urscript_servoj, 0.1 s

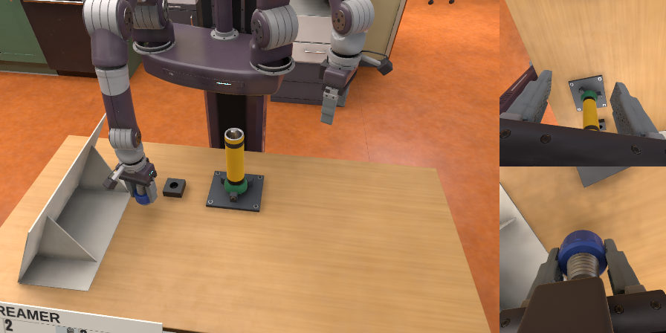R joints -14 44 44 80 1 12 -165, 416 -98 81, 1 0 -100, 4 100 0, 53. L joints 47 -6 23 121 0 43 -150, 247 388 377, 0 1 -100, 97 -23 0, 74. Torso joints 812. Base. Camera 978 395 893, -67 -20 -71, -29 96 1
servoj([-0.2466, 0.7696, 0.7596, 1.3893, 0.0137, 0.2152, -2.8722]) # right
rq_move(111) # right
servoj([0.8194, -0.1120, 0.4001, 2.1043, -0.0045, 0.7443, -2.6199]) # left
rq_move(55) # left
set_torso([0.812])
set_base([0.000, 0.000, 0.0000])

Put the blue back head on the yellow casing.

servoj([-0.2875, 0.6568, 0.7527, 1.4696, 0.0136, 0.2591, -2.8321]) # right
rq_move(138) # right
servoj([0.8199, -0.1119, 0.4008, 2.1047, -0.0038, 0.7425, -2.6210]) # left
